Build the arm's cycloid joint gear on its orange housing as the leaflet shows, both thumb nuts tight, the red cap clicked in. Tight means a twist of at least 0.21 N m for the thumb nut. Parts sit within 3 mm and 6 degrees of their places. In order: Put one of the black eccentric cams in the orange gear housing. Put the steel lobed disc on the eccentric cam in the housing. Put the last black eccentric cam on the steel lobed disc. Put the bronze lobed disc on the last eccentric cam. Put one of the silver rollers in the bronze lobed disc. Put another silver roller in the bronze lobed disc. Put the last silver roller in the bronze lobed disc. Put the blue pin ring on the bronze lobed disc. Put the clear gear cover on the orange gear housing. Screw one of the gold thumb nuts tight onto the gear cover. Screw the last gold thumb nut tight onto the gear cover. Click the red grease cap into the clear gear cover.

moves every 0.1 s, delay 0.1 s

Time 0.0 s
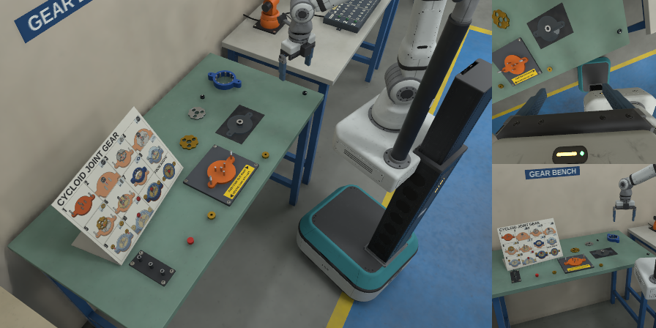C552 R542722524500600501574499568110e628626518

hold
B497500504
B490500513
B481500528
R502499497 B472499544
B464499560
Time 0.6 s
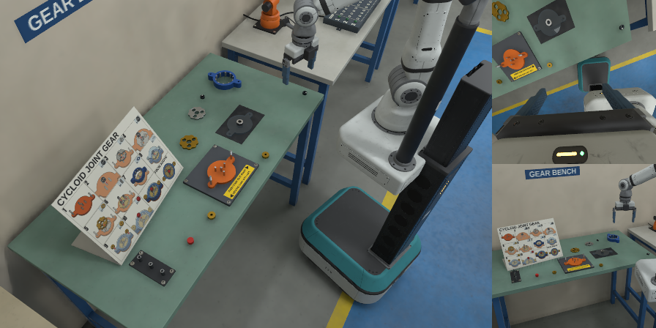C552 R547722515500600501571499571110e633626512

B457498574
B453497586
R501499499 B450497595
B450496602
R499501499 B450494604
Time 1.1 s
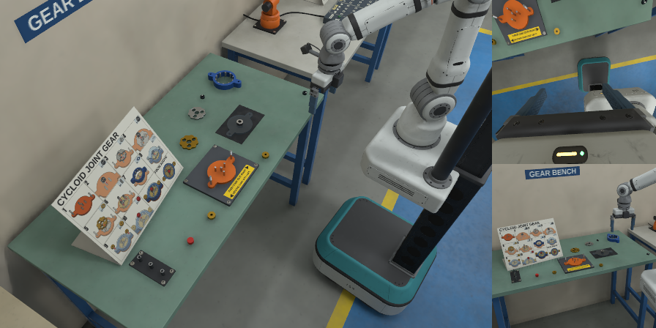C552 R563721482500600501557499582110e646626496

B454494600
B462495592
B468493578
R496502500 B472488545
R504497506 B481488523
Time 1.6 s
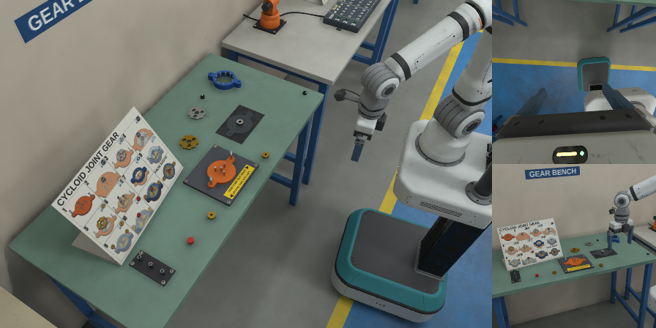C552 R588722439500600502532498595110e666626476

B493489508
R492503500 B500488503
B507487509
B513488520
B520488536
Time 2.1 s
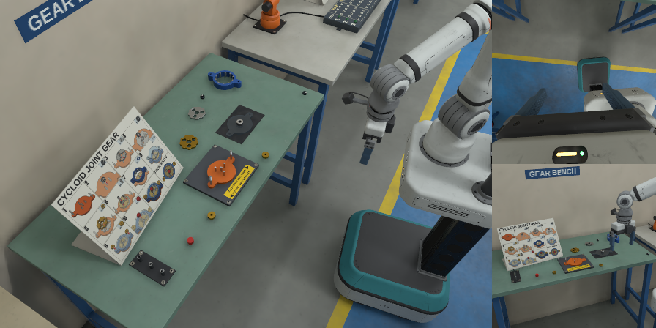C552 R588721439499600501531499595110e666626475

R497502499 B526489553
B532491571
B538493585
R500500499 B543495596
B547497606
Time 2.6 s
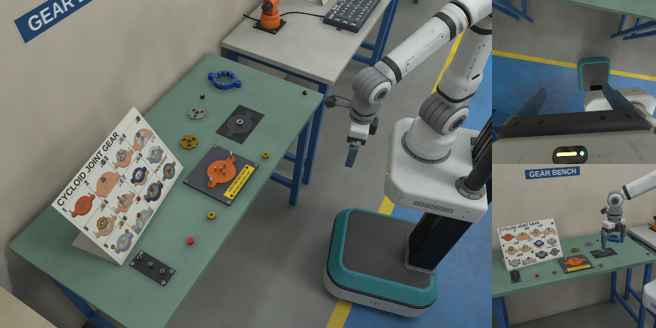C552 R573722434499600501521499598110e647626479

R500500499500499500500 B550499614
B553502619
B554505620
B554505620
B554508615
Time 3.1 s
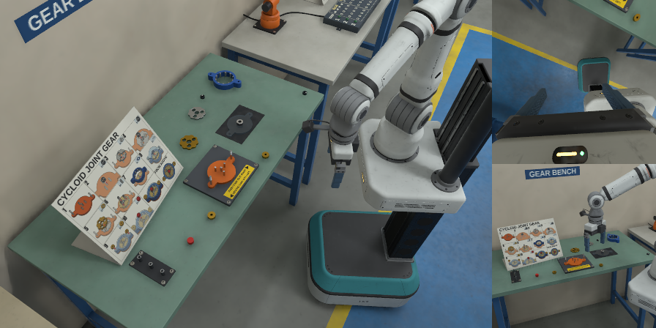C552 R560722416499600501495499600110e620626478

B555512607
B553511598
B547509589
B546513577
B542516557
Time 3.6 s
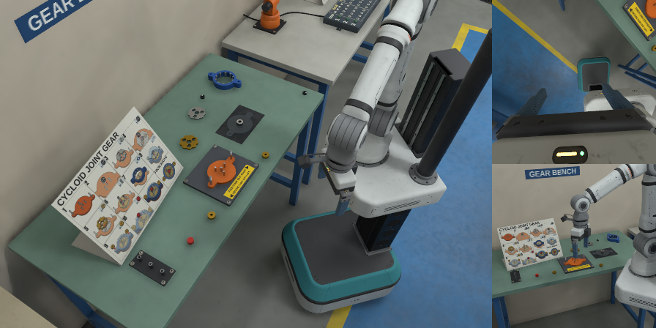C552 R557721397499600500469499595110e600626472

R496504493 B534512540
R501498505500501500500 B526511528
B522514511
R498502496 B515514506
B508513500
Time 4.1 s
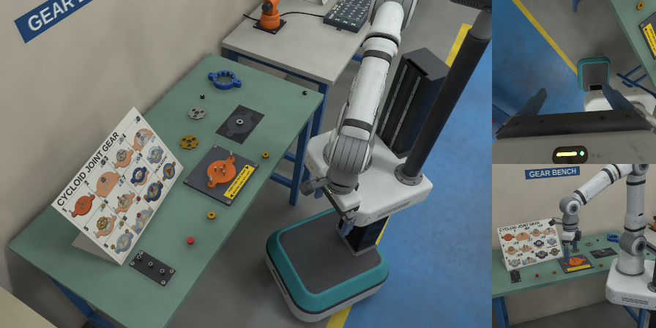C552 R555722381499600501455499589110e585626463

hold
hold
hold
hold
hold
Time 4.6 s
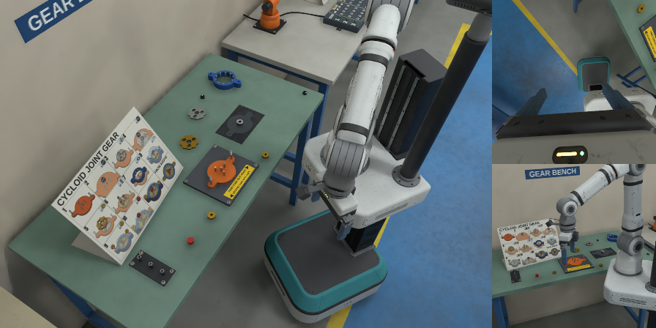C552 R553722381499600501455499589110e583626462

hold
hold
hold
hold
hold
R490504515500500500460 B500500500
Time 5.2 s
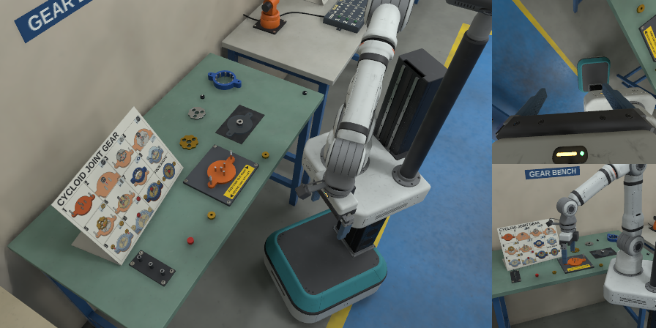C552 R553722381499600501455499589110e583626462

R480509532500499500460
R471513545500499500460
R469514549500499500460
R468515551500499500460
R467515552500499501460
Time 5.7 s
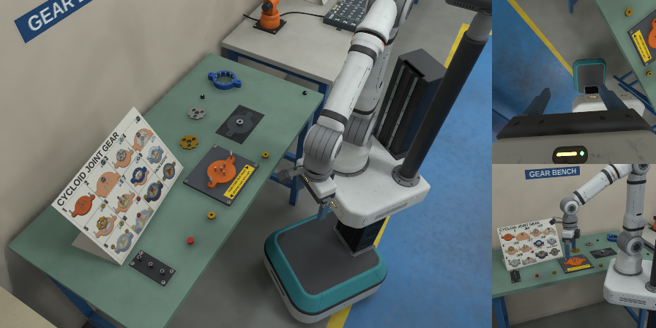C552 R543726397499600501454499589090e585626469

R467515553501499501460
R467515553501499501462
R467516553501499501500
R467517554501499501500
R467516555501498500500
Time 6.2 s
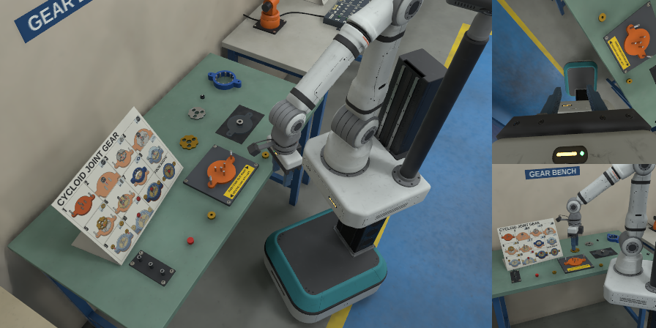C552 R526735424499600500452500588045e589626471

R467515555
R467516554501499501500
R467516553501499501500
R467515553502498501500
R467514554502498501500
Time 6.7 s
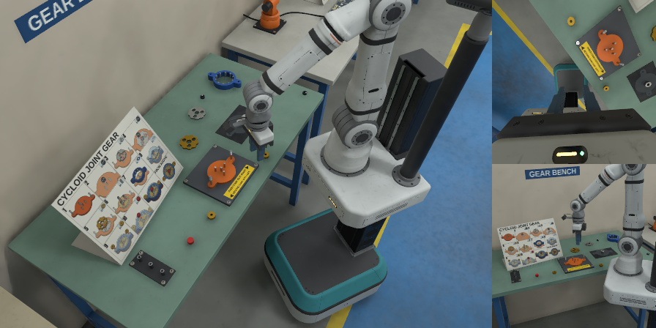C552 R507744455499600499450500587034e576626467

R468514557501498501500
R469514559
R472513559501499500500
R474513558501498500500
R476512557
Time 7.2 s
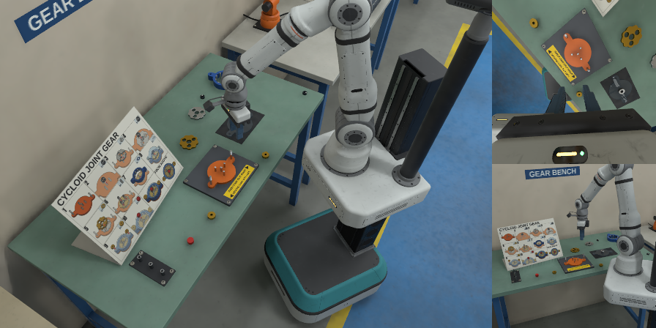C552 R493750481499600500448500585034e561629472

R477511557501499501500
R476509558502498501500
R475509559
R475510560501499500500
R475512560500499500500
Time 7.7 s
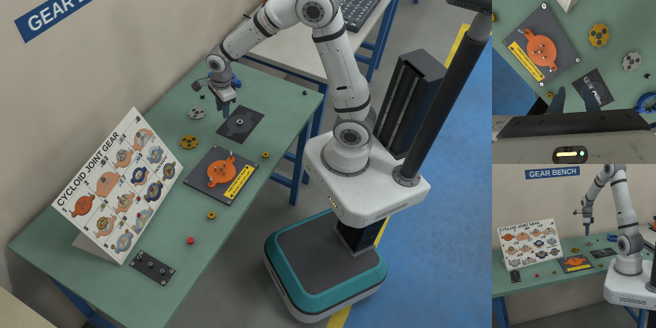C552 R480756511499600500445499584034e545635485

R476512559501498500500
R476511559
R477510559501499500500
R476510561500499500500
R476510561500498501500
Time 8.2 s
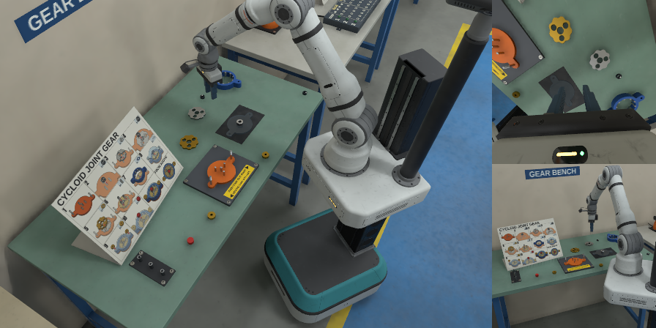C552 R468761542499600500443499582034e531648502

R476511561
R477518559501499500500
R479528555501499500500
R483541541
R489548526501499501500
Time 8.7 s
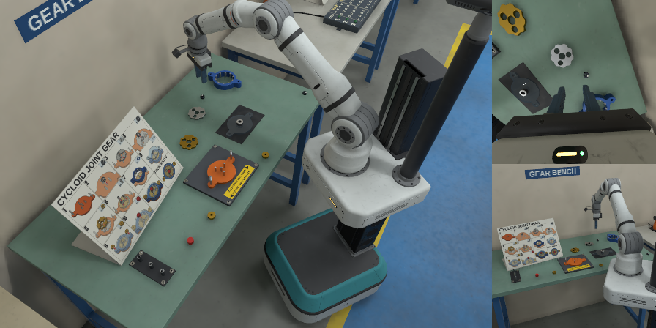C552 R456770573499600500441500581034e520670521

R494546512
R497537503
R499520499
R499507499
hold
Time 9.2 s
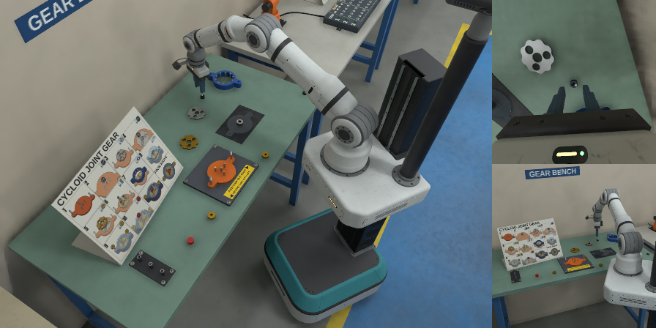C552 R453790579499600500441499580034e515685527

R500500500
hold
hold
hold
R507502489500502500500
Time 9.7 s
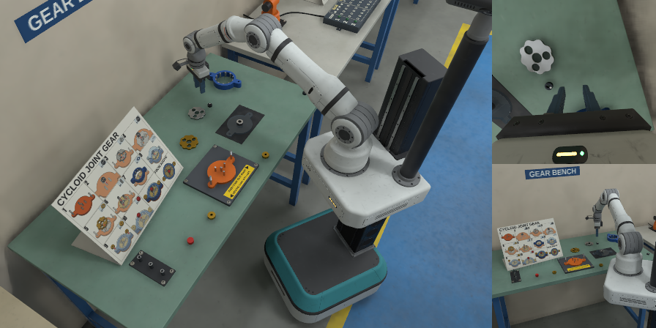C552 R453790579498600501441498580034e515686527

R512503481500504500500
R510501484500504500500
hold
hold
hold
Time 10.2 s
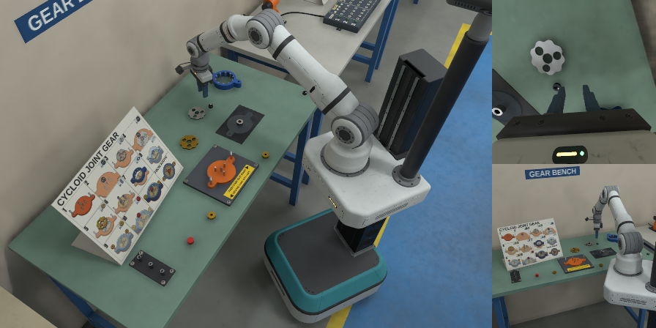C552 R456791574498600501444498583034e516680525

R508493490500503500500
R515489481500506500500
R516495478500506500500
R513506483500504500500
R507509491499502499500
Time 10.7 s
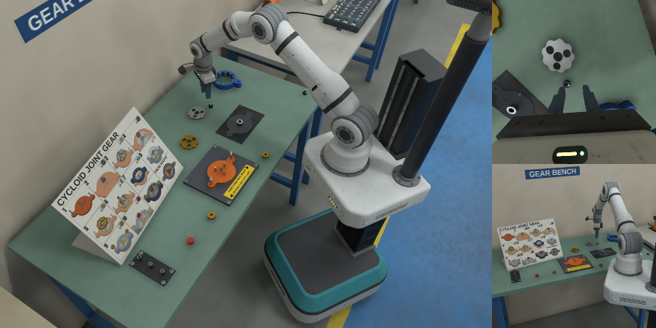C552 R461788568498600501450498586034e519673522

hold
hold
hold
R500516499
R500530498
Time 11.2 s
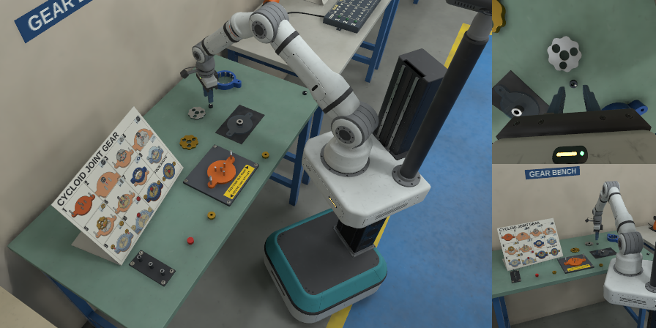C552 R462790566499600500451499587034e518674522

R500530498500499500500
R500518500
R501507499
R501502500
R500501500
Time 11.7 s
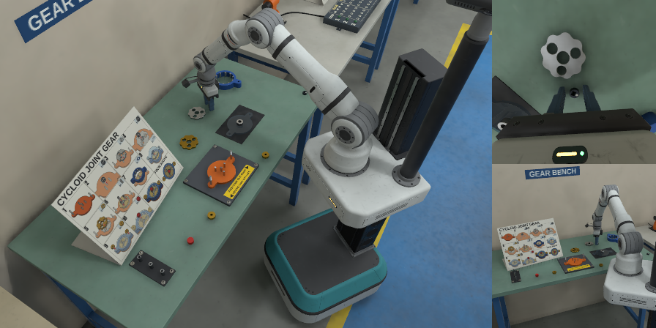C552 R463801565499600500450499587034e516679523

hold
R500500500500500500466
hold
hold
hold
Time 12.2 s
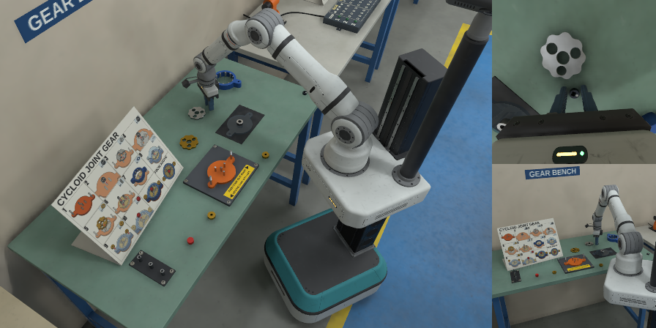C552 R463801565499600500450499587022e516679523

hold
hold
R500495500
R500486500
R500477500
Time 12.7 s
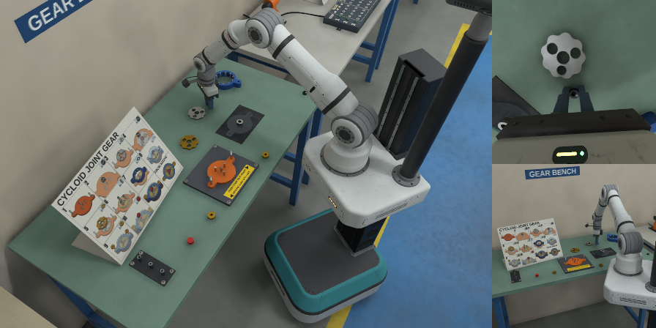C552 R463800565499600500450499587018e516678523

R499471500
R499477500
R499488500
hold
hold
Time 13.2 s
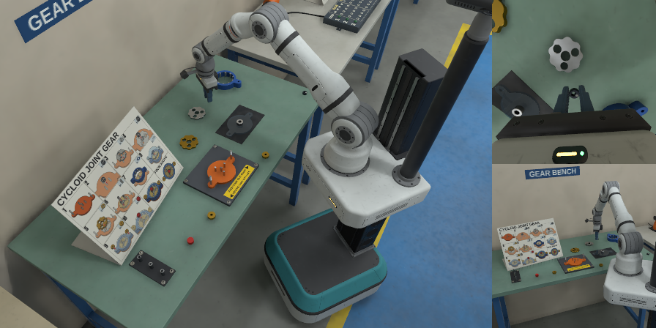C552 R462790565499600500450499587018e519672521

hold
R502486488500502500500
R504474475500505500500
R507473457500507500500
R509482445500508500500
R510489439500509500500
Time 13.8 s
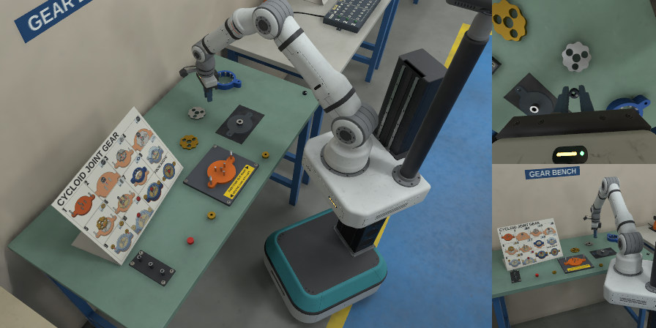C552 R464782552499600501457499590018e522660510

R511493438500510500500
R511496439499510499500
R511499440499510499500
R510501440499510500500
R510501439499510500500
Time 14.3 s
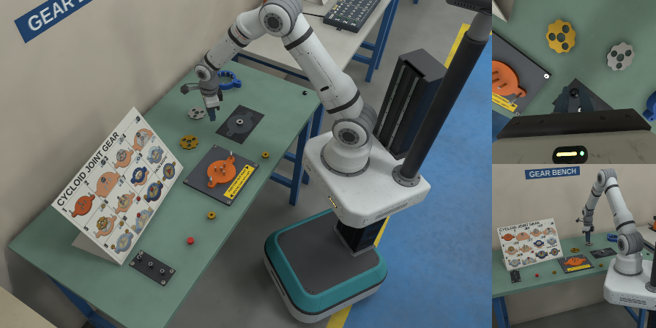C552 R470779520499600502474498597018e526649494

R511501438499510500500
R512502438500510500500
R513506438500510500500
R511510441499509500500
R508514452499506500500
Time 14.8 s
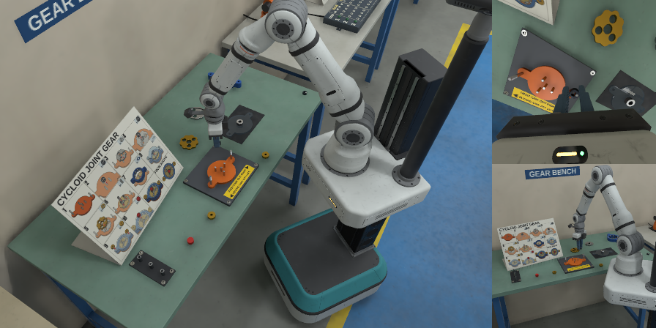C552 R476781491499600502491498600018e527645480

R505517466499504500500
R503516482499503500500
R501513494
R500507499
hold
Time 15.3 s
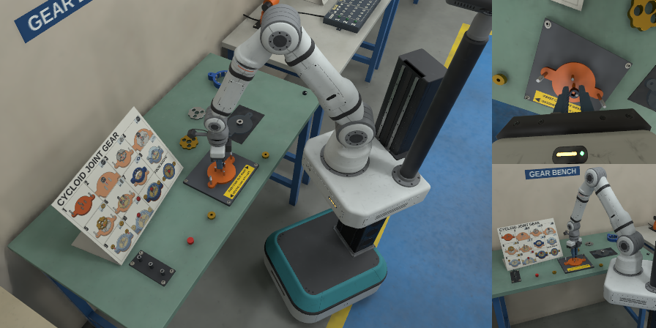C552 R478789475499600501498499600018e523647473

hold
hold
R499501501
R499502501
R500503500
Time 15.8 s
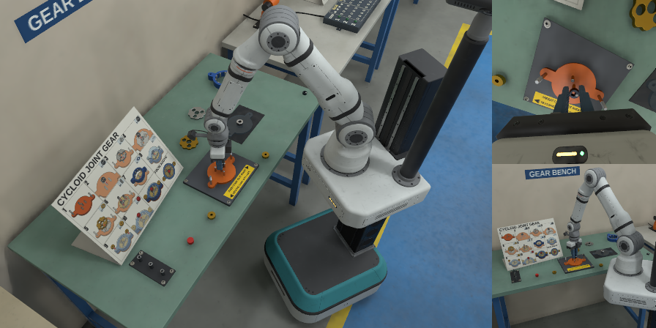C552 R478789475499600501498499600018e522648473

R500503500
R500504500
R500504500
R500504500
R501505500
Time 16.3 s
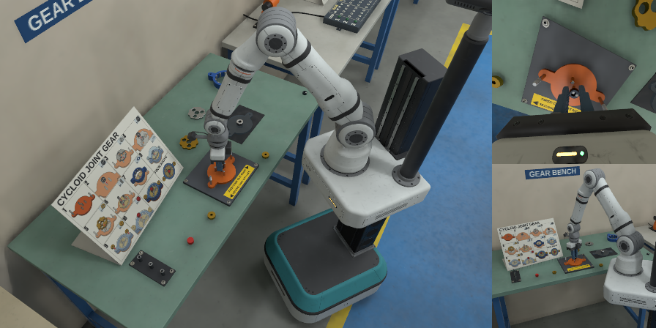C552 R478791475499600501498499600018e521649473

R501506500
R501507500
R500508500
R500507500
R500506500
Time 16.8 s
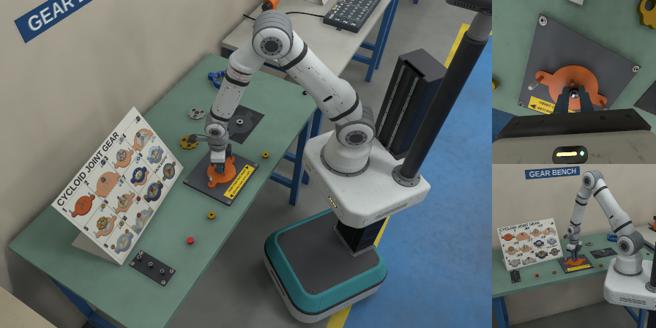C552 R478795475499600501498499600018e519651473

R500505500
hold
hold
R500502500500500500514
R500502500500500500508
hold
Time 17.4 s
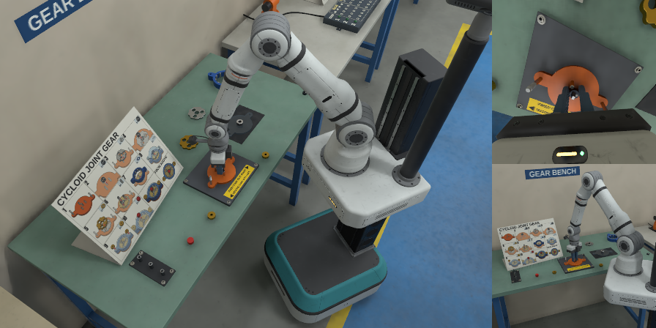C552 R478796476499600501498499600019e517652473

R500501500
hold
hold
R500486500
R500462501
R498451510
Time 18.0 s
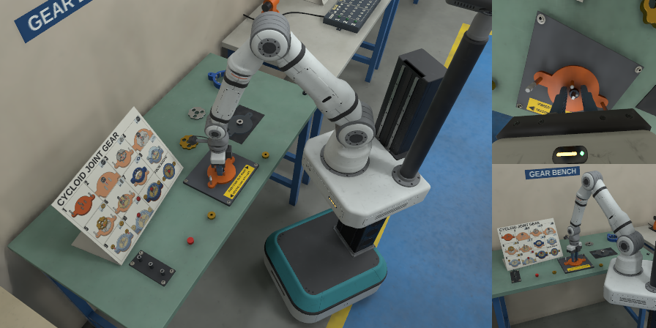C552 R478795476499600501498499600027e518651473

R492459525
R485476540500499499500
R482490550
R482497555500499500540
R482499556500499500540
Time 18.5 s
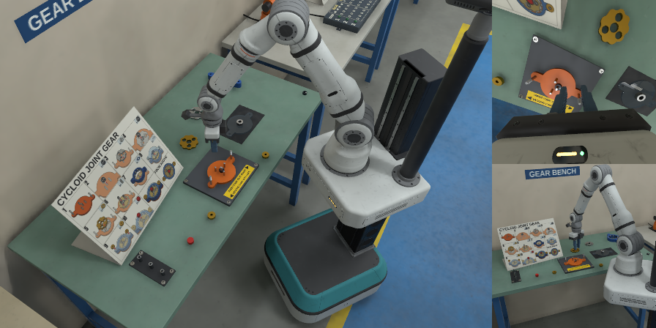C552 R473777490500600501497499600027e528644480

R480500557501499500540
R479501557501499500540
R479501558501499500540
R480501558500499500538
R480503558500499500500
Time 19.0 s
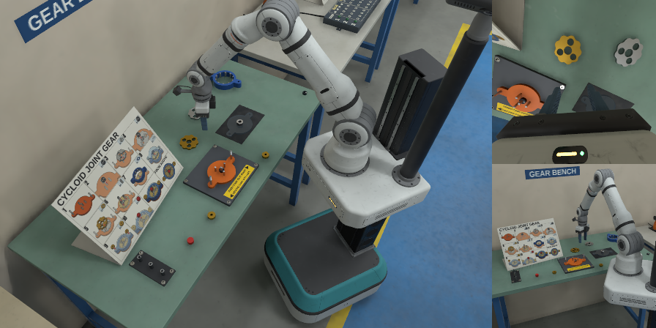C552 R462777520500600501495499600057e522652495

R480506557501499501500
R480513554501499501500
R482519549501499500500
R487524537
R493525520
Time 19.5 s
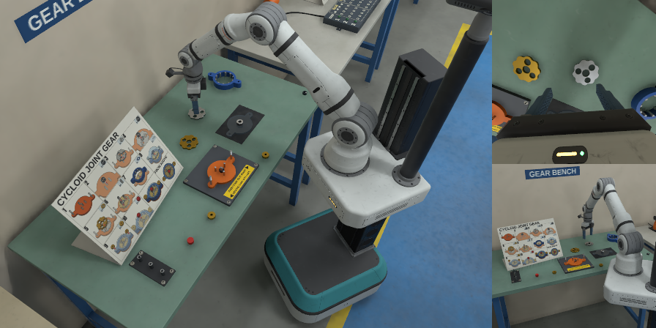C552 R452782549500600501493499600086e515668511

R498520507
R499510501500499501500
hold
R500499500
hold
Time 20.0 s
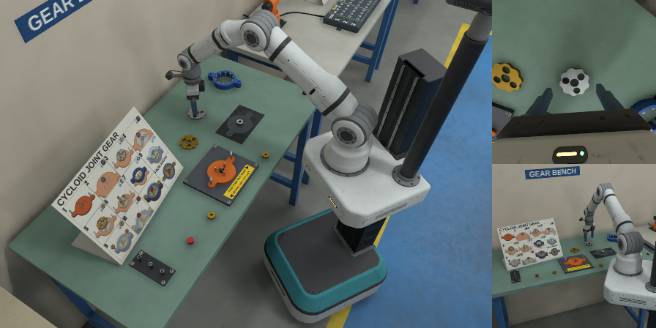C552 R450790555499600501492499600086e512675515

hold
R500515500
R501529500
R501529500
R500517501
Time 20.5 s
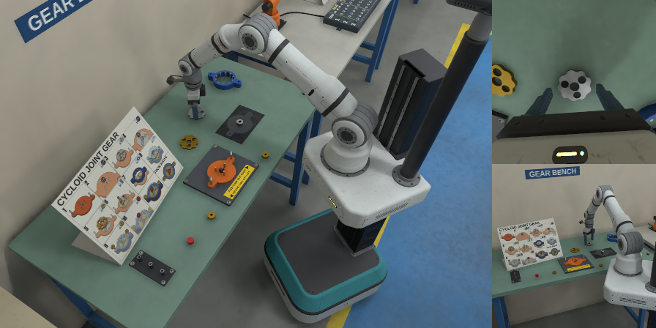C552 R450798555499600501492499600086e511679516

R501508500
R501504501
hold
R500500500
R500499499501500500460
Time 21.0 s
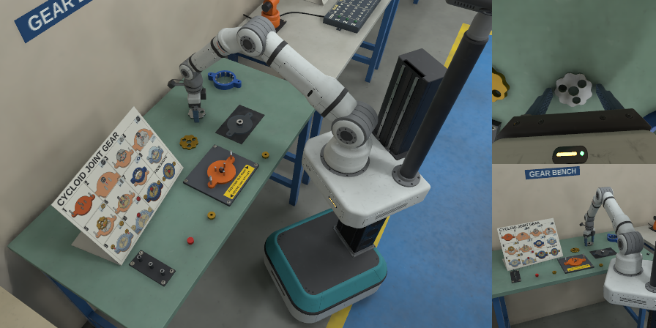C552 R450801555499600501492499600086e510682517

R500500500500500500460
R500500500500500500460
R500500500500500500460
R500499500500500500460
R500499500500500500490
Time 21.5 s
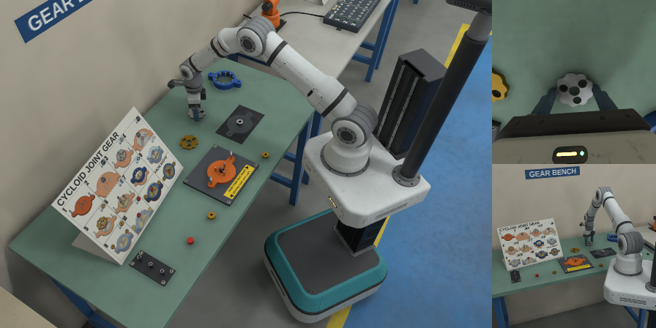C552 R450801555499600501492499600072e510682517

R500498500500500500490
R500490500500500500490
R500481500
R500473499
R500470499
R500479499
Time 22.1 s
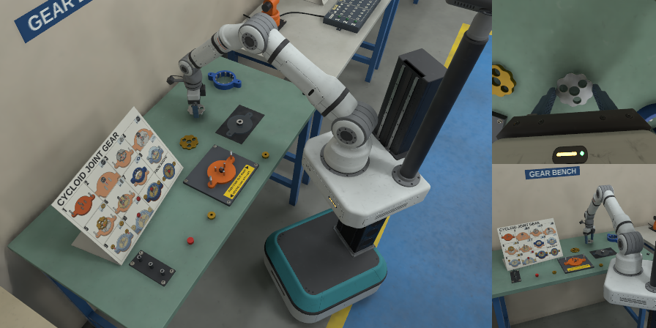C552 R450795555499600501492499600072e511678516

hold
hold
hold
R504485489500496500500
R509473475500491500500
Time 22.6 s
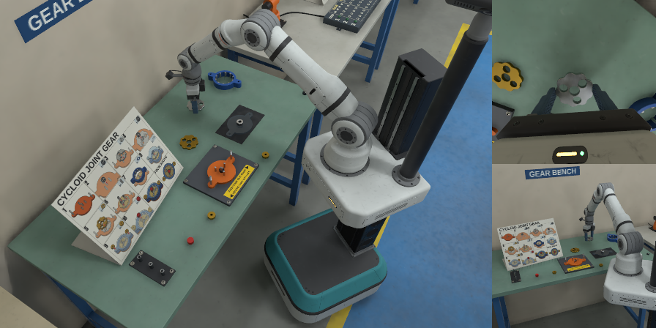C552 R450790554499600501492499600072e513675515

R515472457500487500500
R520482444500484500500
R522490438500482500500
R524494436500481500500
R525497436499481499500
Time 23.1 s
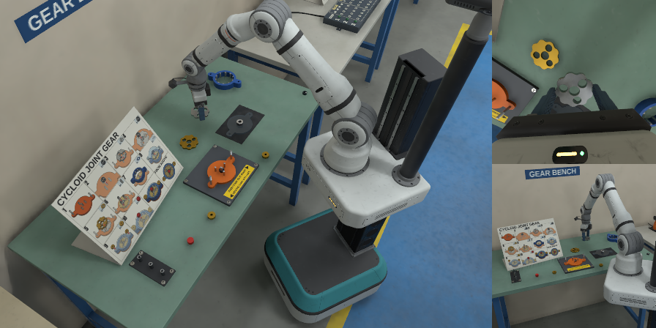C552 R458780532498600501469498595072e520657501

R524498437499481499500
R523499438499480499500
R523501439500481500500
R524505439500482500500
R523509440499483500500
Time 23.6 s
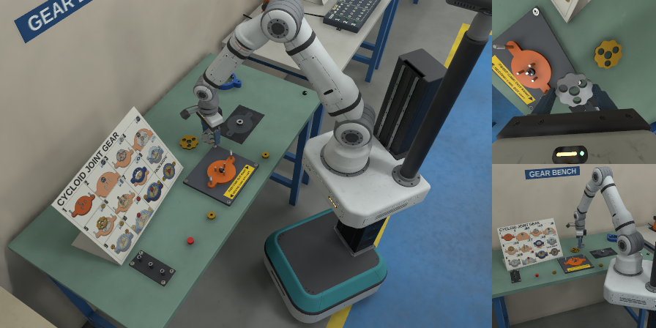C552 R471779499499600501438498578072e526646484

R520515448499486499500
R515518460499489500500
R508518478499494500500
R503513492500498500500
R501507500
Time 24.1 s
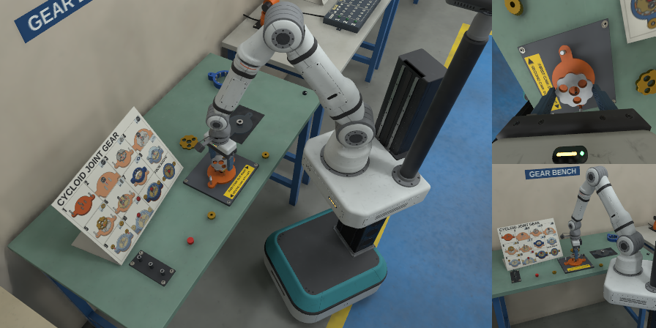C552 R480787476498600500422499562072e525646473

hold
hold
hold
R499503500
R498507500
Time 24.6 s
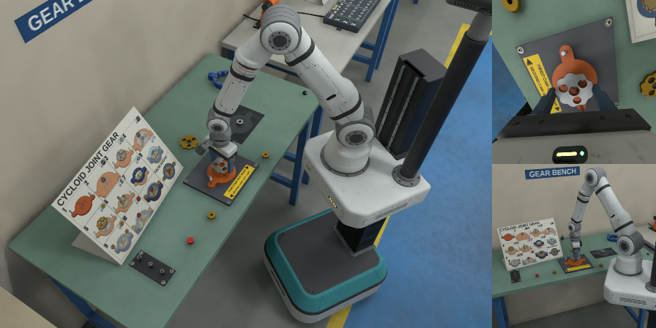C552 R481789476498600500422499562072e523647473

R499509501
R500508501
R500506500
R500504499
R500503500
